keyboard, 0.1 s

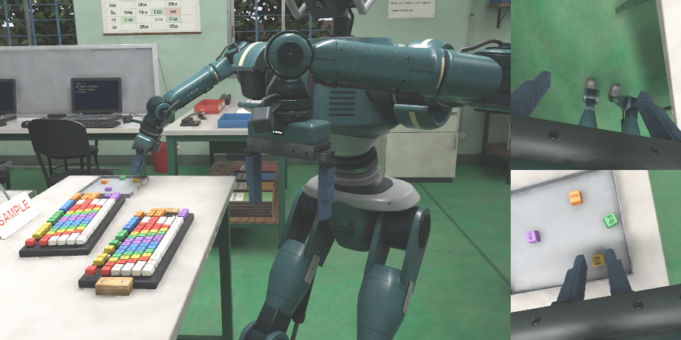R -379 378 1517, -42 91 2, 6 1 100, 25. L 43 226 692, 0 100 0, -78 0 63, 110. Base. Camera 1224, 0 25 97, 100 2 0

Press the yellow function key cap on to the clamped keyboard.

R> d1 f6
